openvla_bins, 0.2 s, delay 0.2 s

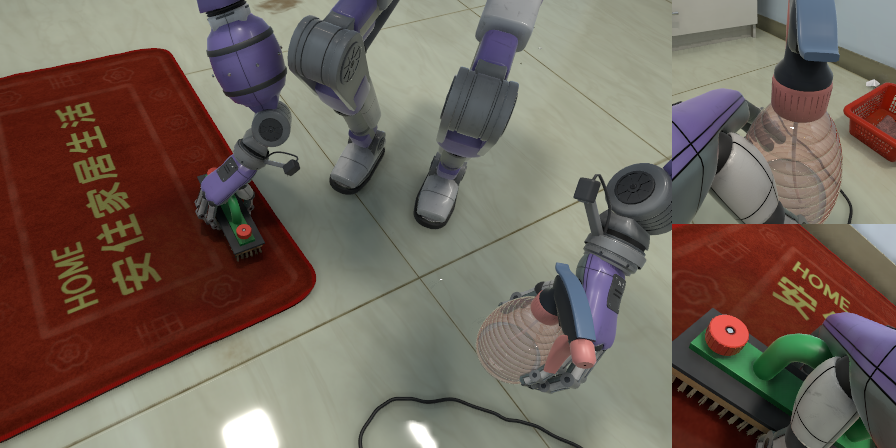R -211 -11 941, -9 61 79, -86 35 -37, 46, tips 14 10 124, 20 71 125, 4 71 124, -12 72 121. L 230 145 592, -67 49 55, -8 -79 61, 81, tips 15 -1 124, 21 -96 125, 4 -97 125, -13 -91 122. Base. Camera 775, 9 -62 -78

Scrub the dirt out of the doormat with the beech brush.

96 141 114 128 128 128 81 128 128 128 128 128 128 128 128 128 128 128 128 128 128 128 128 128 128 175 128 128 128 128 128 128 128 128 128 128 128 128 128 128 128
